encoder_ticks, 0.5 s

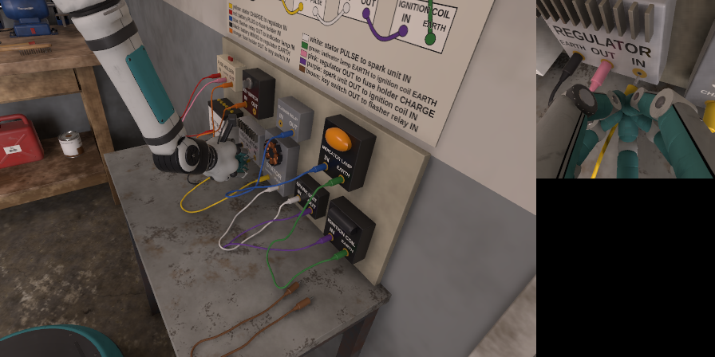R joints 26 58 105 130 46 -12, 699 -157 65, 83 21 -52, -34 -56 -76, 7, tips 0 -12 146, 7 -3 144, 7 9 146, -4 10 145, -9 -5 145. Torso joints 750. Base. Camera 216 -711 553, 59 55 -59, 71 -70 5
2343,2705,3240,3530,2572,1914,7,0,-12,146,7,-3,144,7,9,146,-4,10,145,-9,-5,145,750,0,0,2048

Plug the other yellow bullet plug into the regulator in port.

2340,2705,3237,3531,2569,1917,0,0,-4,142,0,0,140,0,0,140,-1,1,140,1,0,140,750,0,0,2048
